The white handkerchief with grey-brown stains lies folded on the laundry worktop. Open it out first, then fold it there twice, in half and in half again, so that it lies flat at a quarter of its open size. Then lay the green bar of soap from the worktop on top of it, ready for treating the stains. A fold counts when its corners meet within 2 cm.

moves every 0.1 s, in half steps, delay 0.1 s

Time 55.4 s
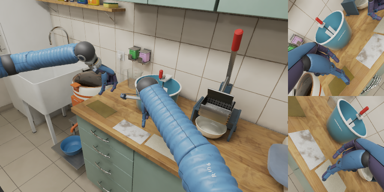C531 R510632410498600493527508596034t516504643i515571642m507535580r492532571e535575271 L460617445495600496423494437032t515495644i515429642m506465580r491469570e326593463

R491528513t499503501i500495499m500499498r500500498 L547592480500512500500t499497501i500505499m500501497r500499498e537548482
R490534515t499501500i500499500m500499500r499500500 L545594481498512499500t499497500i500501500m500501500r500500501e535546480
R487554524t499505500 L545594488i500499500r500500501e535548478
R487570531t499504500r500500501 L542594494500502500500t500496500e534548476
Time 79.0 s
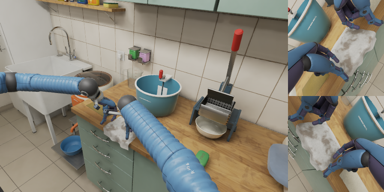C531 R491654410497599489526512596027t516511644i515572642m506534578r491531571e534584280 L459654433491599493419489443027t515489644i514428642m506464578r491469571e326614457

hold
hold
R508490518497498500500 L510490516497502503500
R523488538494496500500 L523488538496506507500e530478502
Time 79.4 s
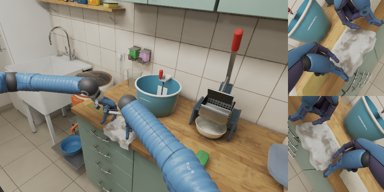C531 R491654410496599488526512596026t516511644i515571642m506534578r491531571e534584280 L459654433491599493419488443027t515489644i514429642m506464578r491469571e326614457

R537492556489494501500 L537492558494506510500
R544500562487494502500 L540502567492504512500
R538508554487498502500 L535510557494504510500
R526516534490500502500e489504546 L521516540496502507500
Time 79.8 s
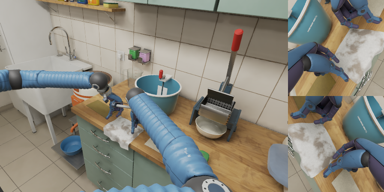C531 R498653421496598481522519596026t516511644i515571642m506534578r491531571e532584290 L466653443483598489418479446027t515489644i514429642m506464578r491469571e334610457

R511510515 L507510517
hold
R496494499
L498496499
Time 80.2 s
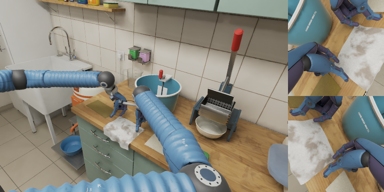C531 R503656425494597477522524595026t516511644i515571642m506534578r491531571e531584296 L469656449479597487418475448027t515489644i514429642m506464578r491469571e337610456

R499498502 L499500502
R498506506 L503506505
R495514509 L505514510
R495522509 L506524508
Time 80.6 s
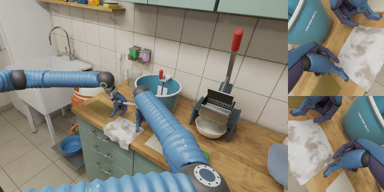C531 R503656426494597477522524595026t516511644i515571642m506534578r491531571e531584296 L469656449479597487418476447027t515489644i514429642m506464578r491469571e338610456

R493528508 L505530507498498499500
R496526505 L502526504
R499518502 L500516503501500498500
R503508505 L502508507
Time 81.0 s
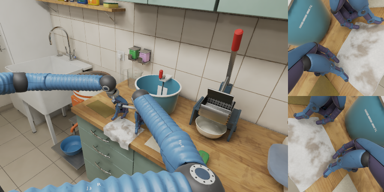C531 R502662427494597477522524595026t516511644i515571642m506534578r491531571e530587299 L471663451480597486419475447027t515489644i514429642m506464578r491469571e339613455

R509502511 L504502511
R514500517498500499500 L508500518i500498500e515494497
R520500523i500504501 L512500523i500497501
R522498524e492498527 L513500527i500496501
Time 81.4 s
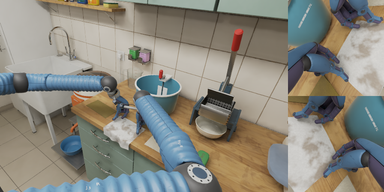C531 R504664430495597477522524595025t516511644i515568641m506534578r491531571e529588300 L473663453480597487418476447026t515489644i515432642m506464578r491469571e340613454

R523498522i499506502 L510500525i500495501
R518498519 L509500521
R511500512i499505501 L505500515i499494501
R506502505i499505501
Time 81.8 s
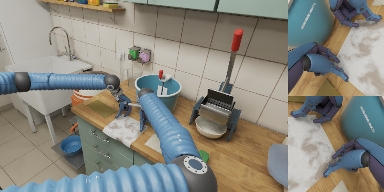C531 R509663435495597477522524595026t516511644i516570642m506534578r491531571e528587304 L476664458480597487418476447026t515489644i516431641m506464578r491469571e343612454

Li499494502
Ri498505501 L496500502
hold
Li499495501
hold
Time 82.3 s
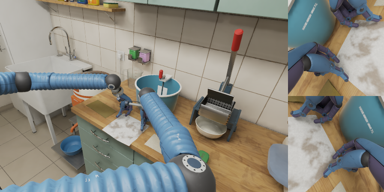C531 R509663436495597477522524595026t516511644i515571642m506534578r491531571e528588305 L477663459480597487418477447027t515489644i516429642m506464578r491469571e343612454

R500498497 L494498500
R500478497i499505501 L494478500i498495501
R498458493504502498500 L493458496501498498500
R486456480517502496500i501499500 L483456483509498487500i500501500
R476468463528502492500i501496500 L471470467517498475500i501504499
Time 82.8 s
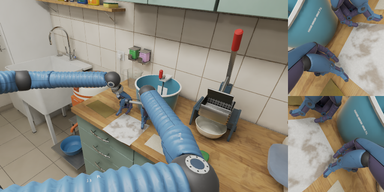C531 R510658435495598480523521595028t516511644i514575643m506534578r491531571e529586304 L476658459482598488418479446029t515489644i514425643m506464578r491469571e343610455

R470478455535502490500i501496499e519508421 L464480459521498470500e431520512
R470482455536504492500e514512422 L464482459521496470500
R471486457536504492500 L466484460521496470500
R470490458536502492500 L467488458519498469500
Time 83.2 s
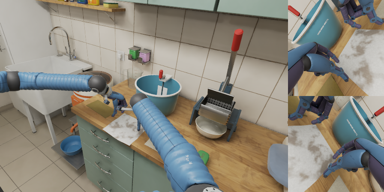C531 R504654427502600505525495597026t516511644i515571642m506534578r491531571e533587287 L470654451504600503418505443027t515489644i515429642m506464578r491469571e329613457

R465496451535502490500 L467496453521498470500
R461502447535502490500 L462502446522498469500
R458506445535502490500 L460506442522498469500e449556479
R458506445536502489500 L460508442522496469500e452558476
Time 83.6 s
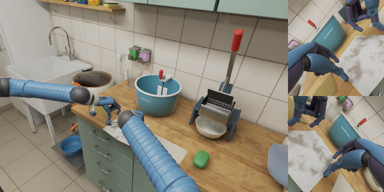C531 R497654418509595530525468591026t516511644i515571642m506534578r491531571e533595269 L464654442526595519423532445027t515489644i515429642m506464578r491469571e316622456

R459508443538502490500 L463508442522496472500
R461510445538502490500 L462510443522496472500
R459510446536502489500e478554433 L463510442523498470500
R461510447536502489500e475552441 L463512444523498470500
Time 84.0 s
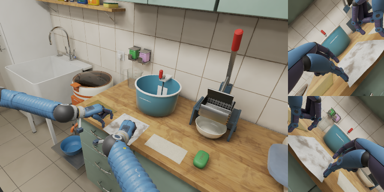C531 R489655408517582554523443579026t516511644i515571642m506534578r491531571e530607252 L458655430545583534434556450027t515489644i515429642m506464578r491469571e305635450

R469516457536502489500e472556447 L469514457522498469500
R478522470536502489500e470560458 L477520469522498469500
R485528481536500489500e470560471 L485528481523498470500
R491532486536500489500e470560479 L489532488523498470500e476548461
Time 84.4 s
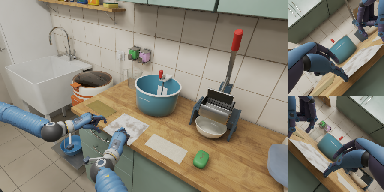C531 R484657400523564573519423561026t516511644i515571642m506534578r491531571e524617241 L453657422561564547450577460027t515489644i515429642m506464578r491469571e297648441

R495532490539500489500e469560487 L491534489523500470500e480544462
R494532492539500489500 L492532491525500468500e485542463
R494532492536502489500 L492532491525500468500e492538464
R495532496536502489500 L494532495525500471500e499532470
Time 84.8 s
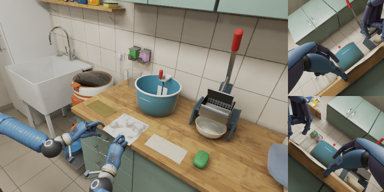C531 R482663399527540588512408538026t516511644i515571642m506534578r491531571e518628237 L452662420573540556469592475027t515489644i515429642m506464578r491469571e292657434

R509528514533500489500 L508528515522500474500e516522482
R522524535526500491500 L523524538517500478500e529512494
R527512542515500495500 L527512542510500485500e530502502
R522502532507500498500 L519502533e523496504
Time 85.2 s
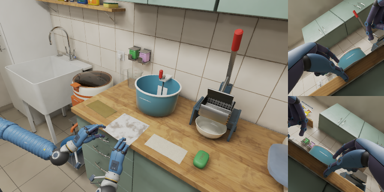C531 R486668403529519594505402518026t516511644i515571642m506534578r491531571e514639242 L455667425578519560485598489027t515489644i515429642m506464578r491469571e294662430

R511496515 L507496517
L499496504
hold
R497496500
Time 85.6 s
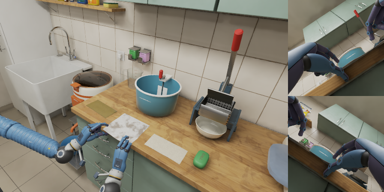C531 R488667406529517594505401516026t516511644i515571642m506534578r491531571e513640245 L457667428578517560487599489027t515489644i515429642m506464578r491469571e296661430

Rt499501500i500499500 Lt499499500i500502500m501501502
Rt499505500i500496500 Lt499495500i500505500
Ri500496500
Rt499505500i500496500 Lt499495500i500505500
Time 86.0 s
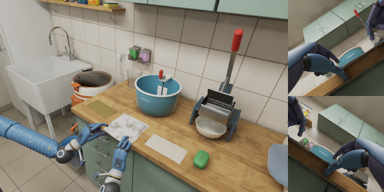C531 R488668406529517594505401516023t516514644i515568642m506534579r491531571e513640245 L457667428578517560487598489024t516487644i515432642m507464579r491469571e296661430

Rt499505500i500496500 Lt499495500i500505500
Rt499505500i500496500 Lt498495500i500505500
Rt499505500i500496500 Lt498495500i500505500m500502502
Rt498505500i500496500 Lt498495500i500505500
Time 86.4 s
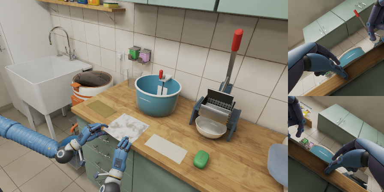C531 R488667406529517594505401516016t516518644i515563642m506535579r491531571e513640245 L457667428578517560487598489018t516484644i515438642m507464579r491469571e296661430

Rt498505500i500495500 Lt498495500i500505500
Rt499505500i500495500 Lt498495500i500505500
Rt499505500i500495500 Lt498495500i500505500
Ri500495500 Li500505500
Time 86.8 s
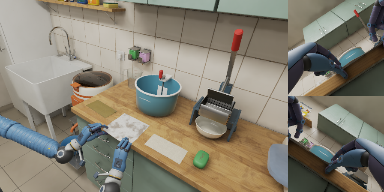C531 R488668406529517594505401516010t516522645i515558642m506535579r491531571e513640245 L457667428578517560486598489012t516481645i515444642m506464579r491469571e296661430

Rt499505500i500495500 Lt499495500i500506500
Ri500495500 Li500506500
Ri500495500 Li500506500
Rt498504500i499495500 Lt498495500i500505500
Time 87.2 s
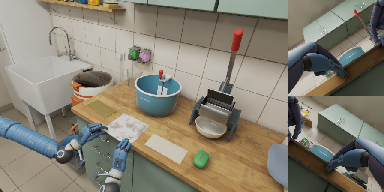C531 R488668406529517594505401516004t516524645i516552643m506535579r491531571e513640245 L457667428578517560486598489007t516479645i515451643m506464579r491469571e296661430

Ri499494500
Ri500494500 Lt498495500
Rt499504499i501494499 Li500504500
Ri501494499 Li500505499
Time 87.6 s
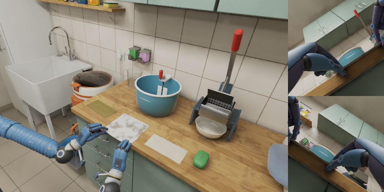C531 R488667406529517594505401516001t516525645i515547643m506535579r491531571e513640245 L457667428578517560486598489003t516478645i515454643m506464579r491469571e296661430

Lt498495500
Rt499505500i500497499
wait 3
Lt499500500
Lt499487500i503515493m500501499r500499498
Rt499501500 Lt500472498i505527484m500501496r500500496
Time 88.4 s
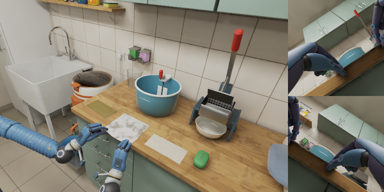C531 R488667406529517594505401516000t516527644i515547644m506535579r491531571e513640245 L457667428578517560487599489002t516477645i515455643m506464579r491469571e296661430

Rt499510500i502486494m500499499r500500498 Lt501460495i508536476m500500496r500500496
Rt500518499i504480490m501500496r500500496 Lt501462494m500500496r500500496
Lt501463494m501500496r500499496
Rt500521498i505477488m500500496r500500496 Lt501465493m501500496
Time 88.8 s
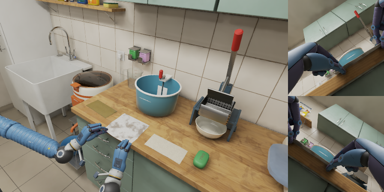C531 R488667406529517594505401516000t516528645i515546643m506535578r491531568e513640245 L457667428578517560487599490000t516469645i515457643m506463576r491468565e296661430

Rt500525497i505473485m500500496r500501496 Lr500499497
Rt500529496i506470483 Lm500500496r500499497
Rt501533495i507467480m501500496r500501497 Lt501465494r500499497
Rt502536494i508463477r500501497 Lm500500496r500499497
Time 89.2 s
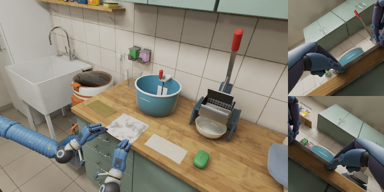C531 R488667406529516594505401516000t516532644i515546644m506537576r491532563e513640245 L457667428578517560487599490000t517469645i515457643m506462575r491467561e296661430

Rt502537493i508462476r500501497 Lr500499498
Rm500500496r500501497 Lm500500496r500498498
Rr500501498 L499500502
Rr500502498
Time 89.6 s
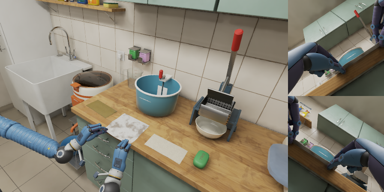C531 R488667406529516594505401516000t515533645i515546644m506537576r491534559e513640245 L457667428578517560487599489000t516468645i515457643m506462573r491465558e296661430

R500502500497502500500 Lm501500496
hold
hold
Rm501500496
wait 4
R502488501490500502500 L500488503495500509500
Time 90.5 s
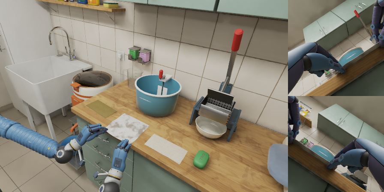C531 R488667406530517594505401516000t515533645i515546644m506537575r491535558e513640245 L457667428578517560487599489000t516468645i515457643m507461572r491464558e296661430

R505476507482498506500 L503474508488500516500
R508462512474498509500i508462475 L507462514482500521500
R511452518468500509500 L511452520482500524500t501465493e505470528
R512454523469500508500 L513452525482500524500m500500497e514464533
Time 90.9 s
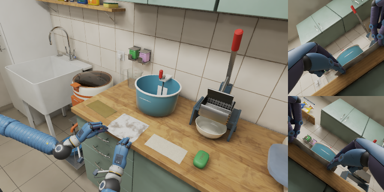C531 R489664407528529592508404528000t516532644i515544643m506537575r491535558e516636243 L458664429576530558477596482000t516469645i515458643m507462571r491464558e295659432

R510462522472500508500 L514460520483500522500
R504474511483500504500 L505474510488500514500
hold
Rt501534494i507466478 Lt501473496i506528483m500500497
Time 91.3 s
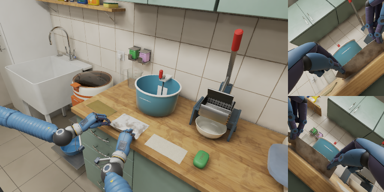C531 R491658411526547585513412545000t516532644i515544644m506537575r491535558e520628244 L460657433570547554463588471000t516469645i515458643m506461571r491464558e297653438

Rt501525496i506472484r500501499 Lt500482498i504522488m500500496r499499499
Rt500516498i504480489 Lt500487499i504517491
Ri504480490
Rm500500496
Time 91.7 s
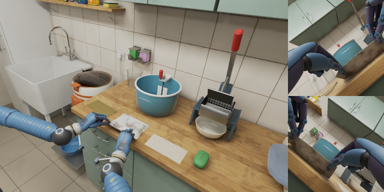C531 R491657411526547584513412545000t516531644i515545644m506537575r491536557e520628244 L460657433570547554463588471000t516470645i515457643m506461570r490463557e297653438

Lm500501498r500501501
R500494503496500502500 L500494503497500503500
R506486511489500504500m500500496 L505486510494500510500
R511478520481500507500 L511478520488500516500
R516472527474500509500t500519498i504478488 L518472529484500521500t500484499i504519490e526454534
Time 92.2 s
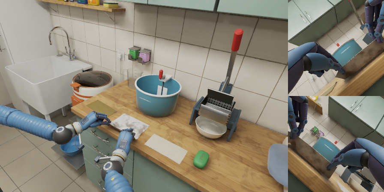C531 R492657412525550583514414548000t516531644i515545644m506538573r491536557e521627245 L461657433568551553460586469000t516470645i515457643m506461570r490464558e298651439

R519468533469500508500t500523498i505475486m501500496r500499501 L521470531482500524500t500480498i505523487e534444540
R520468535467500508500t501527496i506472483 L521468534478500526500t501476497i506526484
R520476535468500509500t501531495i506469480 L521476534478500526500t501472496i506529482
R521480537468500509500t501534494i507466478m500500496e527436555 L524480537479500527500t501468495i507532479
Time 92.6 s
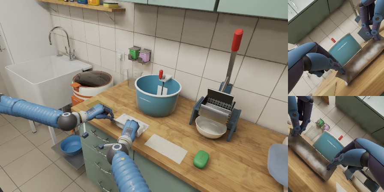C531 R496653418522568570520427565000t516532644i515545644m507538572r491536558e526617252 L465653440558568545447574458000t516470645i515458643m506461570r490464558e304641447

R523486538468500509500t502538492i508463475e524432561 L524486537479500527500t502464493i508534476
R524488539468500509500 L525488538479500527500
R524494539465500510500 L524494539479500527500
R524500539465500510500 L525500538479500527500t502464494e547446522
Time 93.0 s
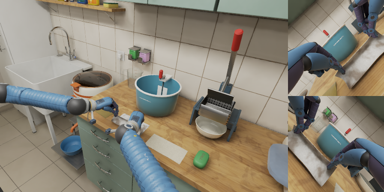C531 R501651426516583553524445580000t516533644i515545644m506539571r491535558e531603264 L470651447543584534434555449000t516468644i515458643m506461570r490464558e313629453

R524504539468500509500t502537492 L526506541479500527500e550448519
R524508539468500509500 L526508541479500527500e550454512
R524512542468500509500t502537492 L526512541481500525500e553462506
R524520542467500508500 L526520541481500525500
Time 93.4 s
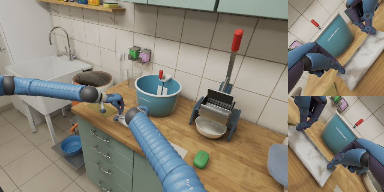C531 R507654433509594531527467590000t517534644i515545644m506539570r491535558e533592279 L476654455526595520425532442000t516468644i515457643m506461569r490464558e323618457

R521528537469500508500 L523528538482500524500
R518522529476500506500 L518524531486500519500
R511512518486500504500 L510516519490500512500
R503504505 L502506507
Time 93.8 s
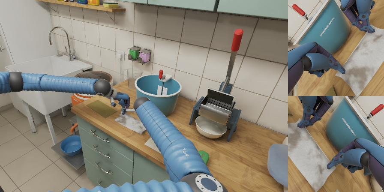C531 R511660440503599511529489595000t517535644i515545644m506539570r491535558e531586293 L481659462509599507421512439000t516467645i515457643m506461569r490464558e333613456

R500496500
L496498502
R497496500498500499500
R497498500
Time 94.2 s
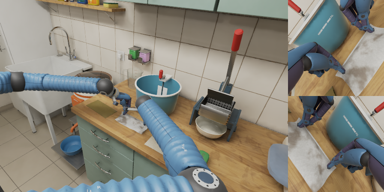C531 R512661441502600509529491595000t517535644i515545644m506539570r491535558e531586295 L481660463507600505421508439000t516467645i515457643m506461570r490464558e334613456

hold
hold
hold
hold
hold
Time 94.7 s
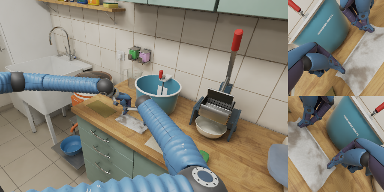C531 R512661441503600508529492595000t517535644i515545644m506539570r491535558e531586296 L481661463507600505421509439000t516467645i515457643m506461569r490464558e334613456

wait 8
Lt501471495i507530481
Lt500472496i506529482
Lt500468494i507532479
Lt501464493i508535476
Rt501535493i508464476 Lt500468494i507532479m501501498
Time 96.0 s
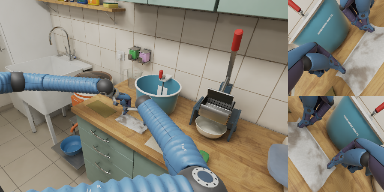C531 R512661441503600508529492595000t517535644i515545644m506539570r491535558e531586296 L481661463507600505421509439000t517468645i515457643m506461569r490464558e334613456

Rt500527496i506470482m500499497r500501499 Lt501464493i508535476
Rt499521497i505475486 Lt500470495i507530481
Rt499515498i504480489 Lt499474496i506527483m500501498
Lt498483498i504521489m500500497r500499499
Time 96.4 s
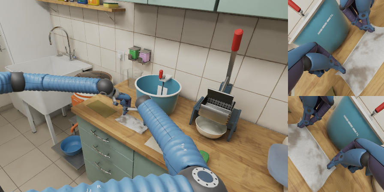C531 R512661441503600508529492595000t517535644i515545644m506538569r491536557e531586296 L481661463507600505421509439000t518468645i515457643m507461569r490464558e334613456

Ri504479489 Lt498486498i503518490m500501497
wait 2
Lt497485499m500501498r500501501
Li500518490
hold
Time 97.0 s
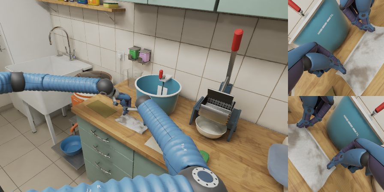C531 R512661441503600508529492595000t517534644i515546644m506538569r491536557e531586296 L481661463507600505421509439000t519469644i519457643m507462567r490464557e334613456

hold
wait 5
L497496500
R499496502t499511499i503484491m500498499r500499502 L499496502t499488500i503513493m500501501r501501501
R500498503t498499501i501500496m500500502r500497507 L499498502t498499500i500497497m500503505r501502506
